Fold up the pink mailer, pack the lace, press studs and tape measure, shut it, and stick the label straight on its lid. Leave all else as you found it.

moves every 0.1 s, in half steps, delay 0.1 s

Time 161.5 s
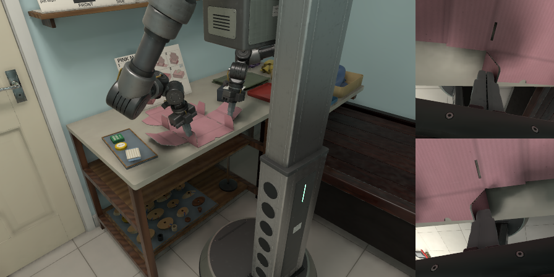C531 R519656553481597484573524564000e593578575 L473656513519597516573476564000e436583445

hold
hold
R488502492499500501500 L510502512
R474506484497500503500 L521506525503500497500
R471512478497500503500 L526510527
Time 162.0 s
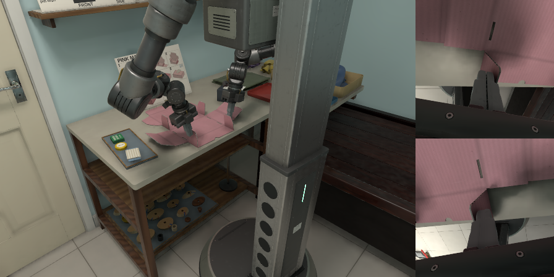C531 R518656552481597484573525564000e592578575 L474657515519597516573475564000e436583446

R475516480497500503500 L526516522503500497500
R480522481497500503500 L523522519504502496500
R483528484496500504500 L519528515
R491536489e494508489 L512534508503500497500
R500540497e497506492 L503536503
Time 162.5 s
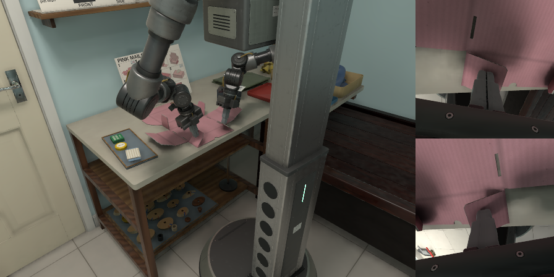C531 R512662547478596481572529563000e588581571 L480662521522596519573471562000e441586449

R501536501e497506492 L499534499
R499526501e497504492 L499526499
R499514501e498502496 L501516499
R501504501 L499504499
R504486504 L496488496
